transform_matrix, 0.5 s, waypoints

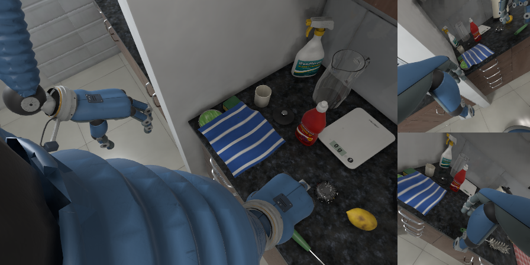R 667 -395 151, -2 0 -100, 100 7 -2, 105, tips 27 7 198, 42 136 200, 11 141 200, -18 65 107. L 431 33 171, -1 1 -100, -100 2 1, 105, tips 27 -7 198, 42 -136 200, 11 -141 200, -19 -64 107. Camera 488 -458 865, 17 46 -87, 85 -52 -10
right matrix: -0.071 0.997 -0.016 0.667 0.997 0.071 -0.003 -0.395 -0.002 -0.016 -1.000 0.151; gripper: 0.105; thumb: 0.027 0.007 0.198; index: 0.042 0.136 0.200; middle: 0.011 0.141 0.200; ring: -0.018 0.065 0.107
left matrix: -0.017 -1.000 -0.009 0.431 -1.000 0.017 0.006 0.033 -0.006 0.009 -1.000 0.171; gripper: 0.105; thumb: 0.027 -0.007 0.198; index: 0.042 -0.136 0.200; middle: 0.011 -0.141 0.200; ring: -0.019 -0.064 0.107

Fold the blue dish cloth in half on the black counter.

right matrix: -0.089 0.996 -0.003 0.740 0.996 0.089 0.000 -0.279 0.000 -0.002 -1.000 0.110; gripper: 0.067; thumb: 0.027 0.026 0.198; index: 0.042 0.117 0.200; middle: 0.011 0.118 0.200; ring: -0.018 0.064 0.107
left matrix: 0.000 -1.000 -0.002 0.462 -1.000 0.000 0.001 -0.014 -0.001 0.002 -1.000 0.148; gripper: 0.064; thumb: 0.027 -0.029 0.198; index: 0.042 -0.117 0.200; middle: 0.011 -0.118 0.200
